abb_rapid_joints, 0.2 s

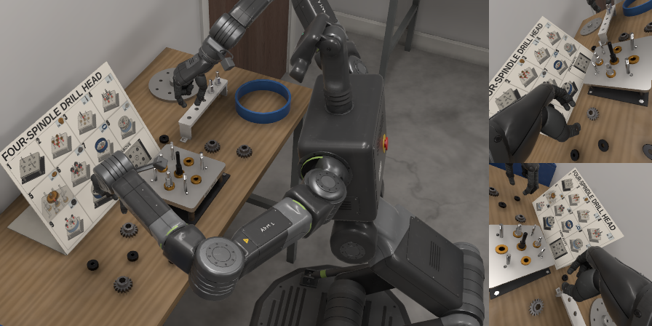R joints 144 42 -112 122 -88 58 -124, 448 -88 183, 0 1 -100, 90 43 1, 9, tips 15 30 124, 15 64 125, 7 43 74, -10 40 66, -21 39 59. L joints 118 63 -95 98 113 -66 -22, 518 260 142, 0 0 -100, -57 82 0, 34, tips 15 -22 124, 24 -71 125, 6 -71 125, -10 -40 66, -21 -39 60. Torso joints 180. Camera -45 1357 1391, 17 -71 -68, -97 -23 0
T_ROB_R: MoveAbsJ [144.3,41.9,-111.9,121.7,-87.8,58.2,-123.6], vmax, fine, tool0;
T_ROB_R: g_MoveTo 8.9;
T_ROB_R: Set_thumb [14.9,29.8,124.2];
T_ROB_R: Set_index [15.3,64.2,125.1];
T_ROB_R: Set_middle [6.7,43.3,74.0];
T_ROB_R: Set_ring [-9.7,40.3,65.8];
T_ROB_R: Set_little [-21.4,39.3,59.5];
T_ROB_L: MoveAbsJ [117.7,63.4,-94.7,97.6,113.1,-65.7,-22.0], vmax, fine, tool0;
T_ROB_L: g_MoveTo 34.1;
T_ROB_L: Set_thumb [14.9,-22.2,124.3];
T_ROB_L: Set_index [23.7,-71.3,125.2];
T_ROB_L: Set_middle [6.5,-71.2,125.5];
T_ROB_L: Set_ring [-9.8,-40.4,65.7];
T_ROB_L: Set_little [-21.4,-39.2,59.6];
Set_torso [180.4];

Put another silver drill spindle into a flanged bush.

T_ROB_R: MoveAbsJ [146.1,49.0,-115.0,123.9,-88.7,60.3,-125.2], vmax, fine, tool0;
T_ROB_R: g_MoveTo 9.8;
T_ROB_R: Set_thumb [14.5,29.4,124.2];
T_ROB_R: Set_index [15.2,64.1,125.0];
T_ROB_R: Set_middle [6.6,43.4,74.1];
T_ROB_R: Set_ring [-9.7,40.3,65.5];
T_ROB_R: Set_little [-20.8,38.7,59.7];
T_ROB_L: MoveAbsJ [117.6,63.3,-94.8,97.6,113.1,-65.6,-22.1], vmax, fine, tool0;
T_ROB_L: g_MoveTo 34.3;
T_ROB_L: Set_thumb [14.7,-22.2,124.4];
T_ROB_L: Set_index [24.2,-71.5,125.6];
T_ROB_L: Set_middle [6.4,-71.6,125.5];
T_ROB_L: Set_ring [-9.9,-40.6,65.4];
T_ROB_L: Set_little [-21.3,-39.4,59.4];
